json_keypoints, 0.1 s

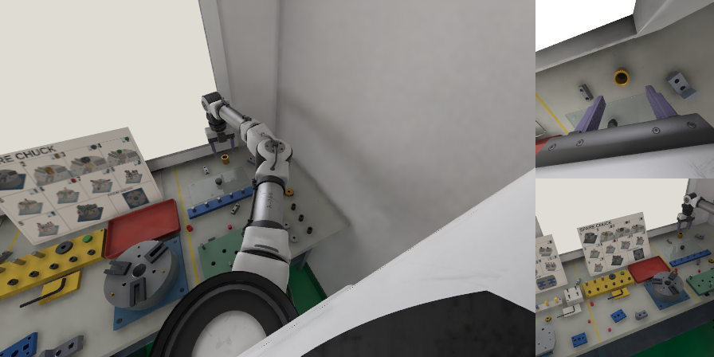R 900 -131 938, 0 0 -100, -7 -100 0, 71. Base. Head -26 49. Camera 241 -34 1467, 60 -29 -75, -44 -90 0
{"arm": {"points": [899.8, -131.4, 1058.3, 903.2, -85.9, 938.3, 897.0, -176.9, 938.3]}, "base": [0.0, 0.0, 0.000], "head": [-0.450, 0.849]}

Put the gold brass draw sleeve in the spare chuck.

{"arm": {"points": [898.8, -131.3, 1058.1, 902.4, -88.3, 938.1, 896.5, -174.4, 938.1]}, "base": [-0.1, 0.2, 0.000]}
